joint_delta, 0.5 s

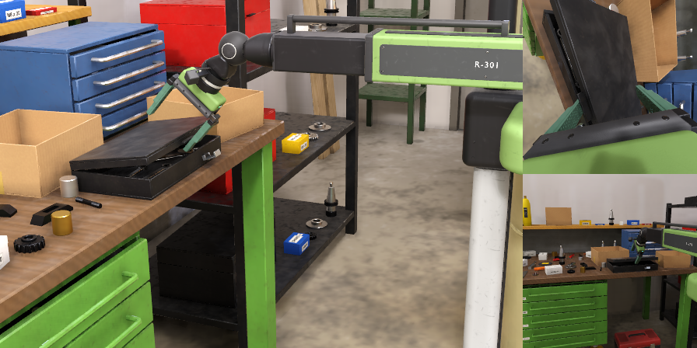R joints 88 181 0 -48 -90, 79 -870 113, 2 -66 -75, 2 -75 66, 110. Torso joints 684. Camera 1653 73 606, -86 -39 -32, -41 91 -3

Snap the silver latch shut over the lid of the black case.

R503489502424497500
